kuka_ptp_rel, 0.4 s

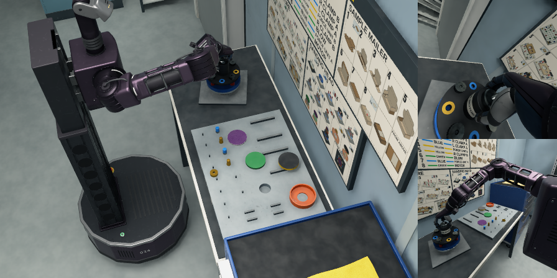R joints 108 13 -121 100 -115 40 -111, 515 81 150, 0 1 -100, 81 58 0, 44, tips 11 11 105, 21 67 105, 6 68 105, -9 36 47, -18 35 43. Torso joints 591. Base. Camera 129 -1400 1577, 12 61 -78, 96 -28 -7

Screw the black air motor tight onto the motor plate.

PTP_REL {A1 0.00, A2 0.00, A3 0.04, A4 0.03, A5 -0.02, A6 0.06, A7 0.03}
GRIP(51.6)
SET_thumb({thumb_x -14.1, thumb_y -40.1, thumb_z 11.0})
SET_index({index_x 3.2, index_y 24.1, index_z 4.0})
SET_middle({middle_x 1.1, middle_y 22.2, middle_z 5.1})
